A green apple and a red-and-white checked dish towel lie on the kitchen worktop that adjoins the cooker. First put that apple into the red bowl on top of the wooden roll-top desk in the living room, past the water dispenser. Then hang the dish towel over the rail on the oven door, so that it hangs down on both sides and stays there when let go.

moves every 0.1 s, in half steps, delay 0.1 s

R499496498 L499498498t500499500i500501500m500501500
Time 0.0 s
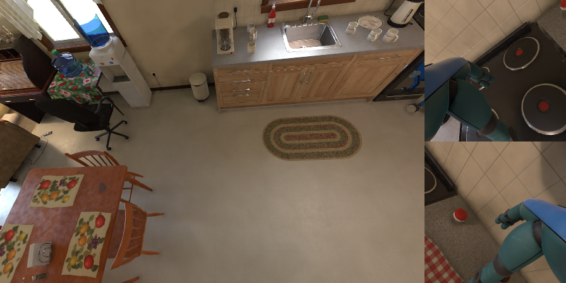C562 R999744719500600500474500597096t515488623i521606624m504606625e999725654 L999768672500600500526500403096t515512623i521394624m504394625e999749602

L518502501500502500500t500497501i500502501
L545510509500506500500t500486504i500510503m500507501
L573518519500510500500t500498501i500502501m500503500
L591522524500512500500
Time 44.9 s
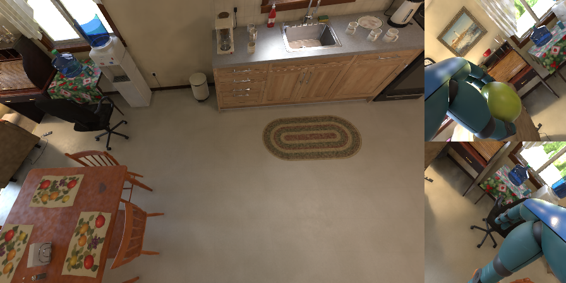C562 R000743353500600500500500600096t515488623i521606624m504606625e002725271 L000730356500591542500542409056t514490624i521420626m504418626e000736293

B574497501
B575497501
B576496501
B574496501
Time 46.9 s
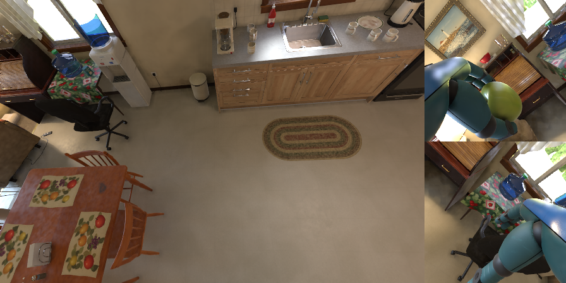C562 R000744460500600500499500600096t515488623i521606624m504606625e007725378 L000731463499591542501542409056t516490624i521420626m504419626e000736397

hold
hold
hold
hold
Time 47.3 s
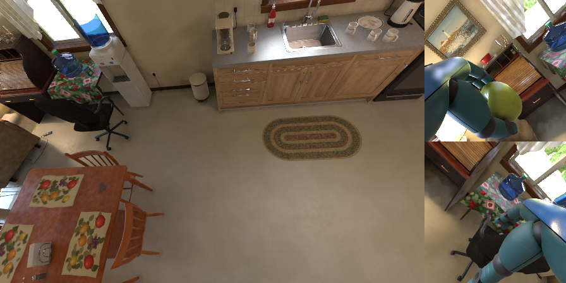C562 R000744459500600500499500600096t515488623i521606624m504606625e007725378 L000730462499591542501542409056t516490624i521420626m504419626e000736397

B502500500
B506500500
B511500500
B517500500
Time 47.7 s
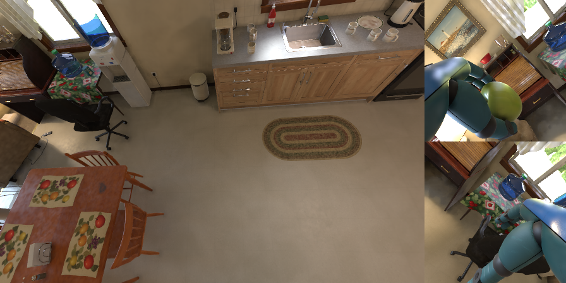C562 R000743461500600500499500600096t515488623i521606624m504606625e007725381 L000730463499591542501542409056t516490624i521420626m504419626e000736400

B522500500
B526499501
B530499501
B535499501
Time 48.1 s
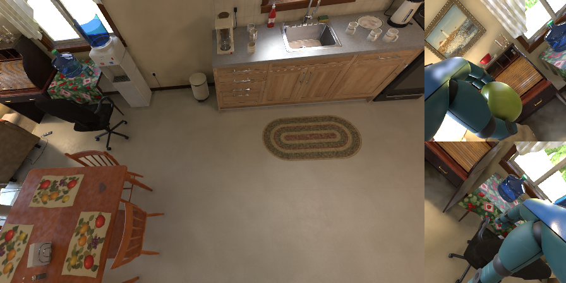C562 R000744472500600500499500600096t515488623i521606624m504606625e007725391 L000731475499591542501542409056t516490624i521420626m504419626e000736410

B541500500
B544499500
B548499501
B552499501
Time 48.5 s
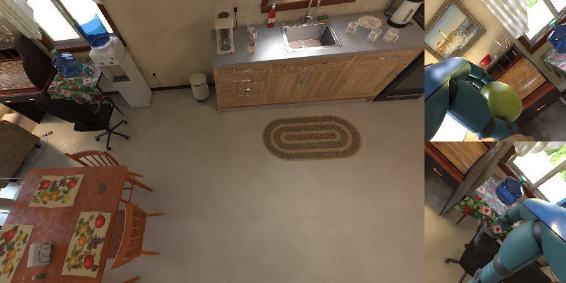C562 R000744490500600500499500600096t515488623i521606624m504606625e007725409 L000730492499591542501542409056t516490624i521420626m504419626e000736428

B557499501
B559499501
B562499501
B565499501
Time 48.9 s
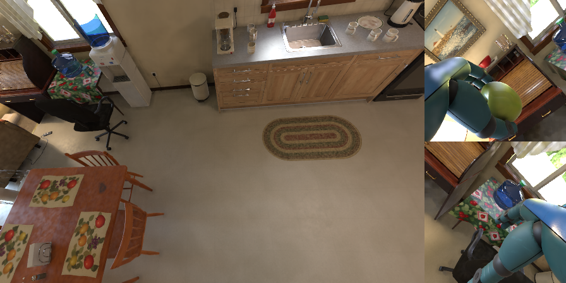C562 R000744515500600500498500600096t515488623i521606624m504606625e006725434 L000731517499591542501542409056t516490624i521420626m504419626e000736452

B569499501
B569499501
B572499501
B574499501
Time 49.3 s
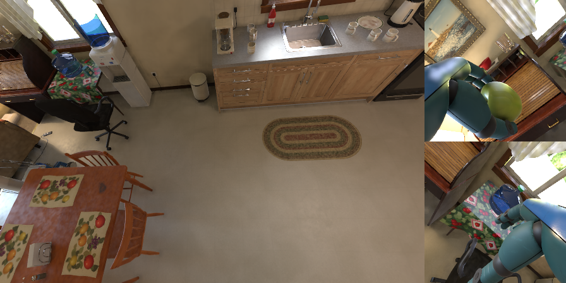C562 R000744545500600500498500600096t515488623i521606624m504606625e006725464 L000730546499591542501542409056t516490624i521420626m504419626e000736481

B575499502
B578499502
B579498501
B579498501
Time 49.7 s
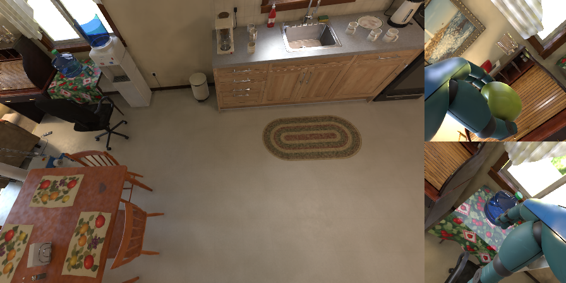C562 R000744577500600500498500600096t515488623i521606624m504606625e006725497 L000730578499591542502542409056t516490624i521420626m504419626e000736512

B578499501
B578499501
B578499501
B576499502
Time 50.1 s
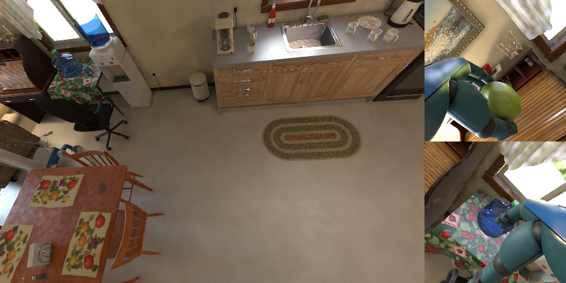C562 R000744610500600500497500600096t515488623i521606624m504606625e006725530 L000731611499591542502542409056t516490624i521420626m504419626e000736545

B575499502
B576498501
B572498501
B571499501
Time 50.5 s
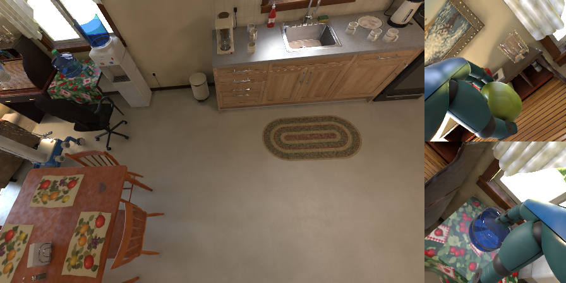C562 R000744642500600500497500600096t515488623i521606624m504606625e005725562 L000730642498591542502542409056t516490624i521420626m504419626e000736576

B568499501
B566499501
B562499501
B560499501
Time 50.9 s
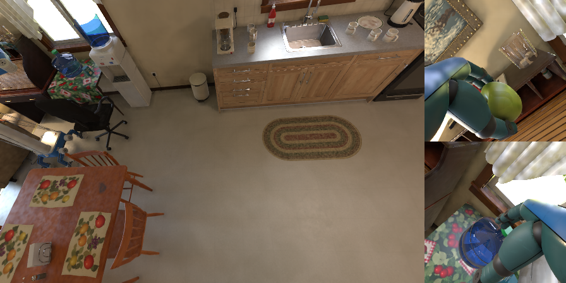C562 R000744670500600500497500600096t515488623i521606624m504606625e004725589 L000731670498591542503542409056t516490624i521420626m504419626e000736603

B558499501
B553499501
B548499501
B544499501
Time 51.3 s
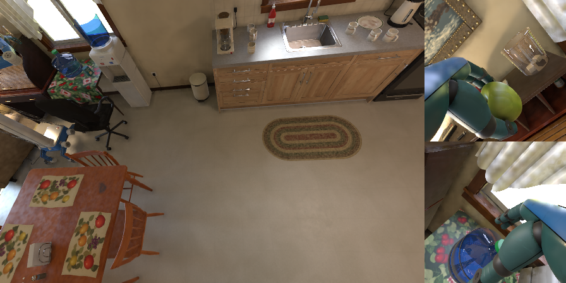C562 R000744693500600499496501600096t515488623i521606624m504606625e004725612 L000731693498591542503542409056t516490624i521420626m504419626e000736625

B541500501
B536500500
B532499500
B527499500
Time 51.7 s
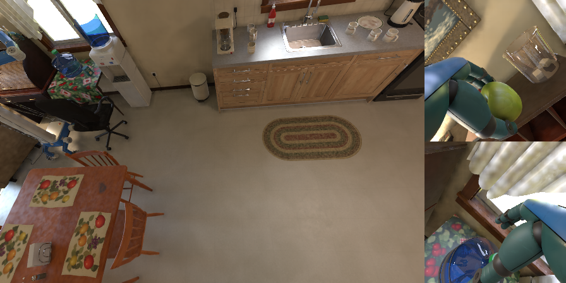C562 R000744708500600500496500600096t515488623i521606624m504606625e004725628 L000731708498591542503542409056t516490624i521420626m504419626e000736641

B523500501
B517500501
B512500500
B507500500
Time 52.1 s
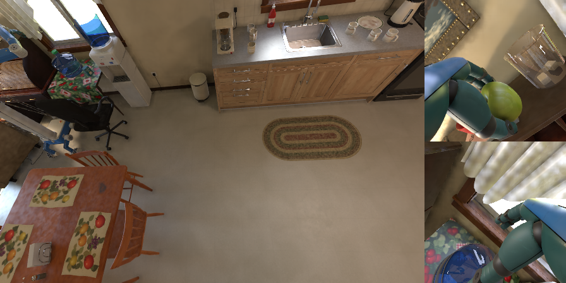C562 R000744716500600500496500600096t515488623i521606624m504606625e003725636 L000731716498591542503542409056t516490624i521420626m504419626e000736648

hold
hold
Lt500477497m500508498
hold
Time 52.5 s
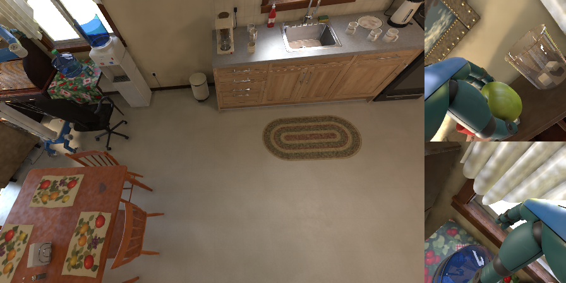C562 R000744716500600500496500600096t515488623i521606624m504606625e003725637 L000730716498591542503542409056t516490624i521420626m504419626e000736649

hold
L475492524496498500500
L451486549491494499500
L431480567488492498500
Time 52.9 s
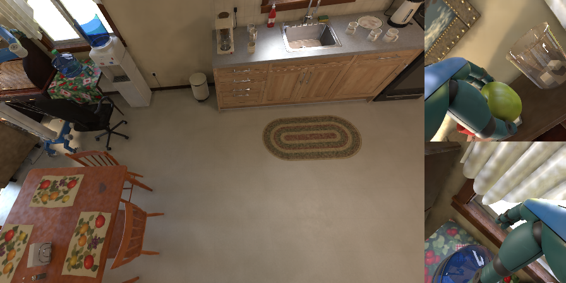C562 R000744716500600500496500600096t515488623i521606624m504606625e003725637 L000730721497592539505539408056t515490624i521420626m504419625e000734649

L423478574486492497500
L417480581486490497500
L418482583486490497500
L418490583486490497500
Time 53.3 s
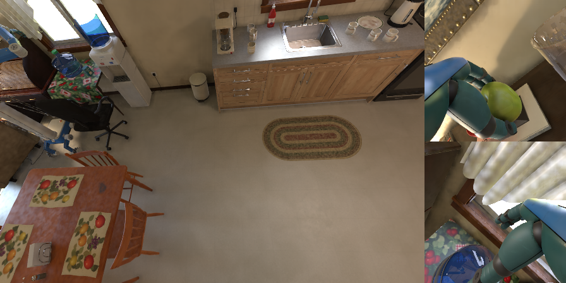C562 R000744716500600500496500600096t515488623i521606624m504606625e003725637 L000726737497596529512529405056t515490624i521420626m504419625e000730650

L422494581486492497500
L425500578487492499500
L428500575487492499500
L434502565488492498500
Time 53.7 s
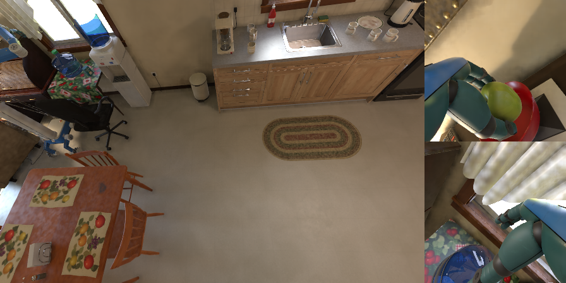C562 R000744717500600500496500600096t515488623i521606624m504606625e003725637 L000727754497598517518518403056t515490624i521420626m504419625e000724656

L448500551493492499500
L471498528496496502500
hold
hold
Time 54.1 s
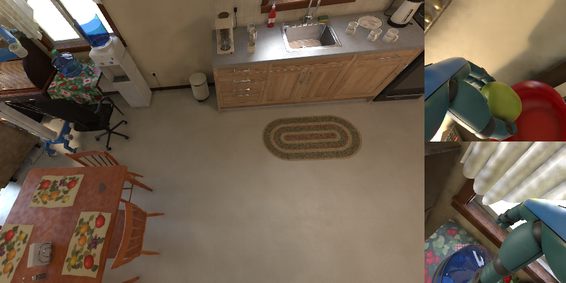C562 R000744717500600500496500600096t515488623i521606624m504606625e003725637 L000728761497599513521513403056t515490624i521420626m504419625e000720660

Lt502477497
L500496496
hold
L499510498
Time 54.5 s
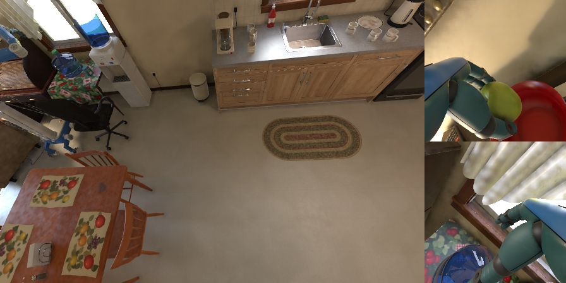C562 R000744716500600500496500600096t515488623i521606624m504606625e003725637 L000727761497599513521514403056t515490624i521420626m504419625e000721660

L501532497
L501552497
L499564498502500499500
L499566498e493534490
